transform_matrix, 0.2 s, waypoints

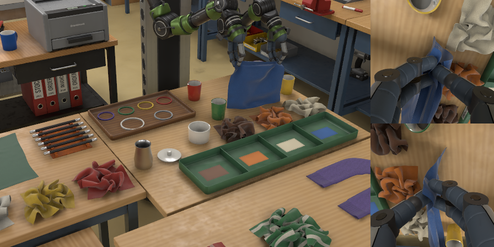R 629 77 209, 17 4 -98, -98 -12 -18, 0, tips 0 -7 145, 12 4 148, -12 5 147. L 602 275 178, 17 4 -98, 93 34 17, 0, tips 0 9 145, 12 -3 147, -12 -3 146. Base. Camera 2314 -736 1003, -81 29 -50, 32 95 1
right matrix: 0.122 -0.977 0.175 0.629 -0.992 -0.117 0.039 0.077 -0.018 -0.178 -0.984 0.209; gripper: 0.000; thumb: 0.000 -0.007 0.145; index: 0.012 0.004 0.148; middle: -0.012 0.005 0.147
left matrix: -0.337 0.926 0.172 0.602 0.941 0.335 0.038 0.275 -0.023 0.175 -0.984 0.178; gripper: 0.000; thumb: 0.000 0.009 0.145; index: 0.012 -0.003 0.147; middle: -0.012 -0.003 0.146
base: 0.000 0.000 0.000

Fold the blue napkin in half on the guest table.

right matrix: 0.128 -0.976 0.175 0.603 -0.992 -0.124 0.037 0.071 -0.015 -0.178 -0.984 0.183; thumb: 0.000 0.010 0.136; index: 0.012 -0.012 0.139; middle: -0.012 -0.008 0.140
left matrix: -0.339 0.925 0.173 0.579 0.941 0.337 0.037 0.271 -0.024 0.175 -0.984 0.158; thumb: 0.000 -0.005 0.138; index: 0.012 0.010 0.141; middle: -0.012 0.007 0.141
